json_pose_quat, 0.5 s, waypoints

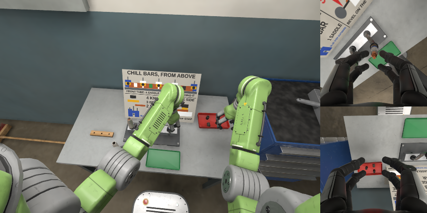R 463 -281 1041, 0 0 -100, -1 100 0, 39, tips 18 -27 146, 18 28 146, -18 28 147, -18 -27 146. L 467 -7 980, 0 1 -100, -70 -71 -1, 22, tips 19 20 146, 18 -18 146, -18 -19 146, -18 19 146. Base. Head 5 55. Camera 105 5 1666, 57 5 -82, 9 -100 0
{"right": {"position": [0.463, -0.281, 1.041], "rotation": [0.001, 0.003, -1.000, -0.001], "gripper": 0.039, "thumb": [0.018, -0.027, 0.146], "index": [0.018, 0.028, 0.146], "middle": [-0.018, 0.028, 0.147], "ring": [-0.018, -0.027, 0.146]}, "left": {"position": [0.467, -0.007, 0.980], "rotation": [0.003, -0.925, 0.381, 0.000], "gripper": 0.022, "thumb": [0.019, 0.020, 0.146], "index": [0.018, -0.018, 0.146], "middle": [-0.018, -0.019, 0.146], "ring": [-0.018, 0.019, 0.146]}, "base": [0.000, 0.000, 0.000], "head": [0.086, 0.959]}

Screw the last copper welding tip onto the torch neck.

{"right": {"position": [0.464, -0.281, 1.041], "thumb": [0.018, -0.026, 0.146], "ring": [-0.018, -0.028, 0.146]}, "left": {"position": [0.468, -0.007, 0.981], "rotation": [0.004, -0.925, 0.381, 0.001], "gripper": 0.027, "thumb": [0.018, 0.022, 0.147], "index": [0.018, -0.021, 0.146], "middle": [-0.018, -0.021, 0.147], "ring": [-0.018, 0.021, 0.146]}, "head": [0.087, 0.959]}
